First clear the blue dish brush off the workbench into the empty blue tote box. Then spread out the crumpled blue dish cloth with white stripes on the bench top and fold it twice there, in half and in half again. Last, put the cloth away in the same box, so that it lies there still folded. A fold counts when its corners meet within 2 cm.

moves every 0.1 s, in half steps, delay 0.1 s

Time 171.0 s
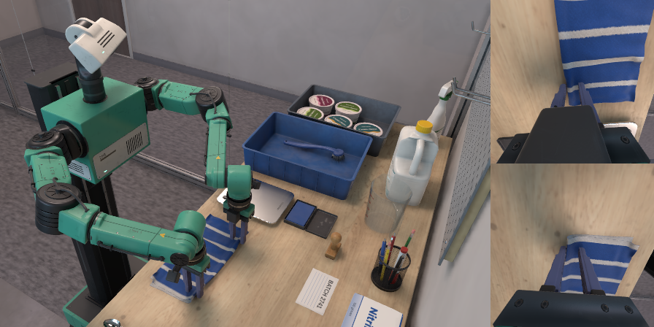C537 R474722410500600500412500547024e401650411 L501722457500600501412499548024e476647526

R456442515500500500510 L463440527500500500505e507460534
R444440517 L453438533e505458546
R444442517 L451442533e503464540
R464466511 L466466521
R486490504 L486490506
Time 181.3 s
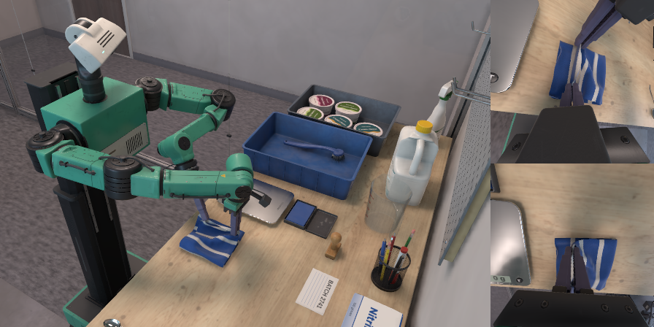C537 R499716458496600501452499412004e429651440 L477715469536582455483458411002e480668565

R500530516 L510528520
R500526516 L506526516
R498518510500500498511 L502518510500500498511
L500510504
hold
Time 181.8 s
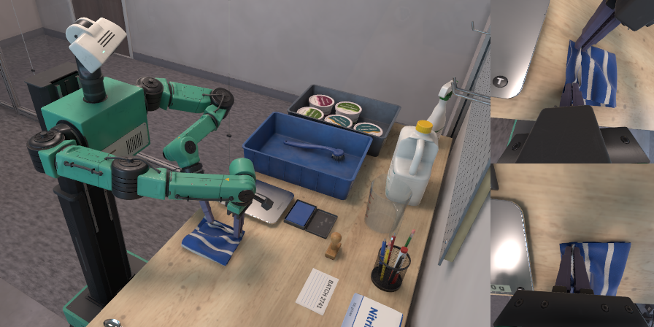C537 R501722462497600501452499412010e431655444 L480721474536581454483458411002e478671571

R492502498
R494500500 L498498500
R496498504 L498496504
R498490508 L498490510502502500504
R498482512500500500503 L500482516504504500500
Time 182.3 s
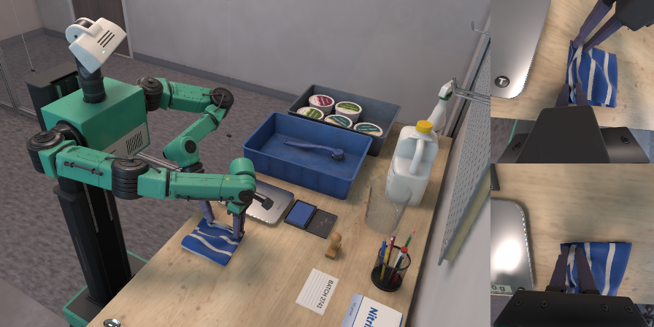C537 R501722462497600501452499412015e431655444 L480720474536582455483458411017e478671572

R496474510500500500505 L498476516510510500503
R492470502 L496474510516518500500
R486468496500500500507 L494474504522522500504
R486468492 L494472502524524499500
R486468492502500500503 L494472502524526499503e510462484
